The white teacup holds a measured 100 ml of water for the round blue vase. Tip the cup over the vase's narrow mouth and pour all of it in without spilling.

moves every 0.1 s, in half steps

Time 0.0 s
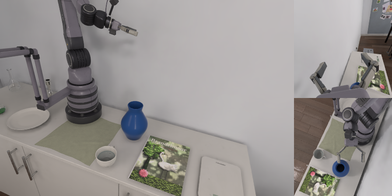C530 R492538448596526506509489401092

hold
R498508494500500502500
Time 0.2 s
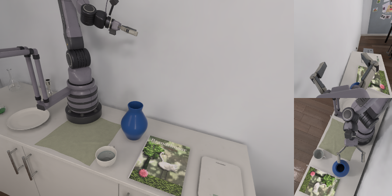C530 R492538448596526506509489401092

R497520486500498506500
R496540470499496510500
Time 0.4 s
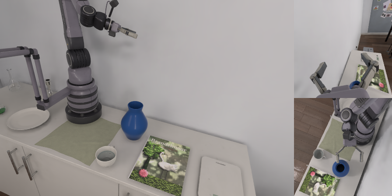C530 R492541446595529507510489401092

R492560456499496516500
R487580443501496520500
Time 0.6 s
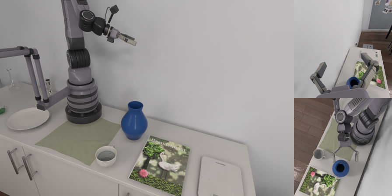C530 R491548441593535508512490401092

R483586441501494520500
R481590439499494520500
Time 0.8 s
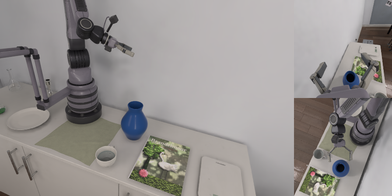C530 R489557434590542510515491402092

R481588441499494520500
R479588441501494518500
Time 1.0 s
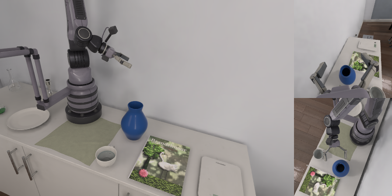C530 R487566428587548512518492402092

R477590443501496518500
R477592443499496518500
